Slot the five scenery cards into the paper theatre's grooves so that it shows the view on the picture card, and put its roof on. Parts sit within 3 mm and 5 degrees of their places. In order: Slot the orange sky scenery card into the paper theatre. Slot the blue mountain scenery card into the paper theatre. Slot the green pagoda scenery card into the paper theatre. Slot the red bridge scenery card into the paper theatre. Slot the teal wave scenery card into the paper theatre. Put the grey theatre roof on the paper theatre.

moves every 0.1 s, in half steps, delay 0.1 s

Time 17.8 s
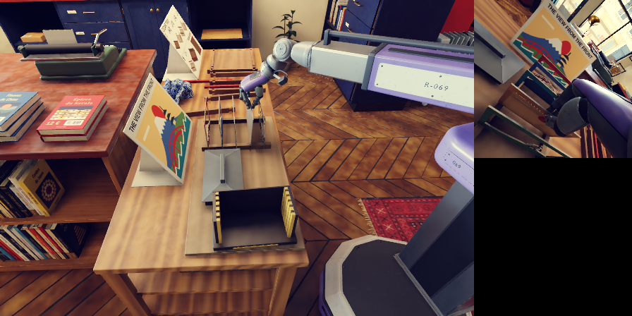C543 R509632465500599510400500501000t515539622i521554621m504553623r488552620l472552607e559578447

R503414500m500499499
R502402499t500505498
R502406499
R503420500
R503444500m501500500
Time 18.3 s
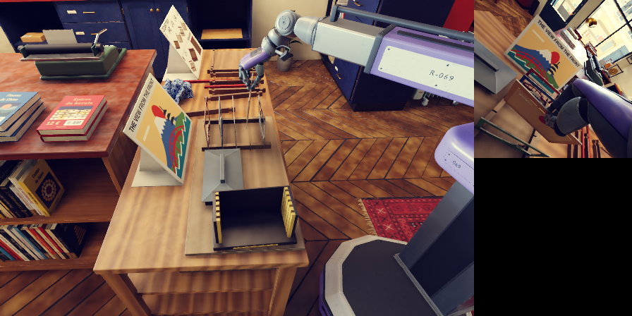C543 R509611465500599510400500501000t516539622i521554621m504553622r488551619l472552607e560560447

R503466500
R503484500
hold
hold
hold
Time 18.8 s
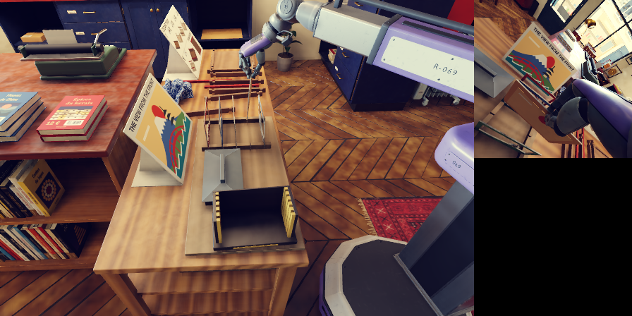C543 R509605465500599510400500501000t516539622i521554621m504554623r488551619l472552607e560556447

R502500490500504500500
R501500480500508500500
R503498460498516501500
R504496444498522501500
R504494422498530501500
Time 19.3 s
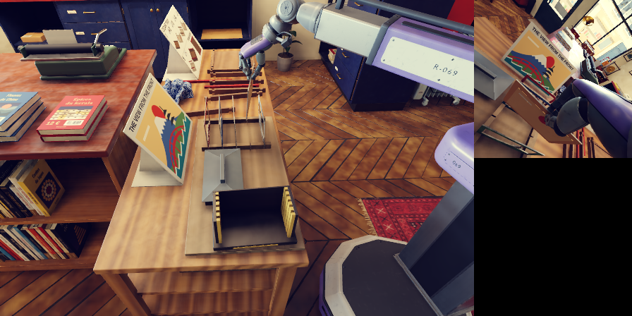C543 R509604460501600509400500508000t516539622i521554621m504554623r488551619l472552607e560556440

R503492410498536501500
R500492399497540503500
R497494396496540501500
R494496396496540501500
R495496398496540501500
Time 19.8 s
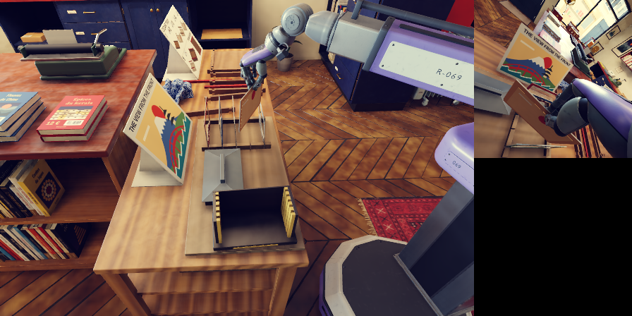C543 R509603437502600507408499538000t516539622i521554621m505554623r488551619l472552607e561555413

R497494396497542503500
R498494395497542503500
R500494394496542501500
R500496394496540501500t499504498i500497499m500498499
R501498398496540501500
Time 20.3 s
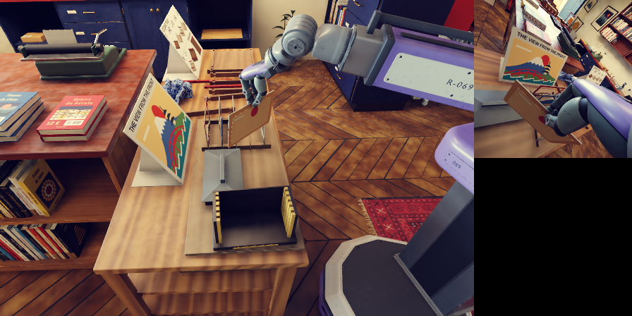C543 R509601412502600504426499568000t516539622i521554621m505554623r488551619l472552607e558554386

R502500400496540501500
R505498400496542501500
R504496398496542501500
R501492401494540500500
R499492405494538500500
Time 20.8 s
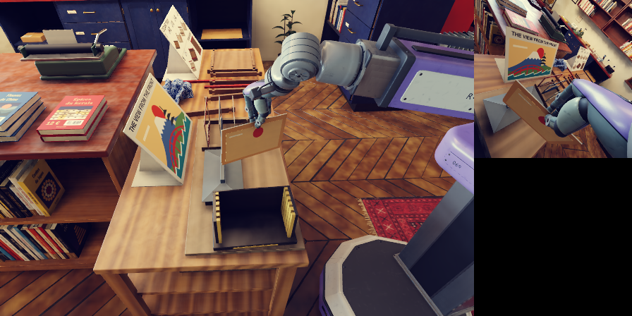C543 R509600387501600501454500589000t515539621i521554621m504553622r488551619l472552607e553553362

R499494413494536500500
R498502425497532500500
R498510440497524500500
R497518454497518500500
R499520474496510498500
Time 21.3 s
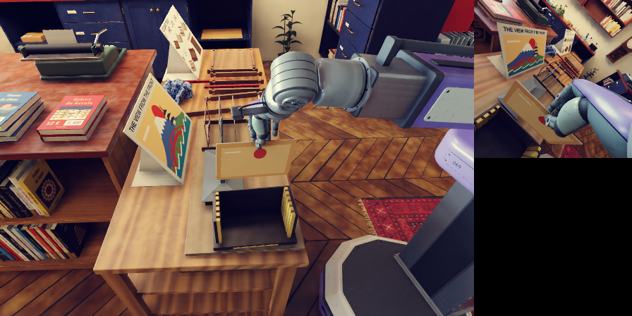C543 R509600368500600498478502598000t515539621i521554621m504553622r488551619l472552607e547553346

R501520489497506500500
R503518500
R501516502
R501512502
R501510502
